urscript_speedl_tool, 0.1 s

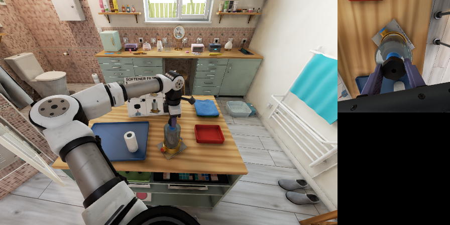R 20 443 455, 0 100 0, 17 0 -99, 42. Base. Head -6 40. Camera 658, 0 64 77, 100 0 0

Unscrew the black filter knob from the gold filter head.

speedl(in_tool([0.002, -0.003, -0.001, 0.08, 0.01, -0.04]), a=5)
rq_move(124)
set_base([0.000, 0.000, 0.00])
set_head([0.00, 0.00])
